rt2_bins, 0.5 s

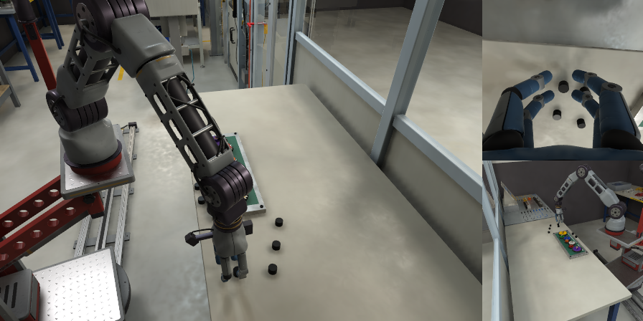R 520 -541 893, 0 0 -100, 12 99 0, 30, tips 19 -23 146, 18 23 147, -18 23 146, -18 -23 146. Base. Camera 358 -970 1548, 33 73 -60, 91 -41 0

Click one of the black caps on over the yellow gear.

0 129 128 111 128 128 128 195 128 128 128 128 128 128 128 128 128 128 128 128 128 128 128
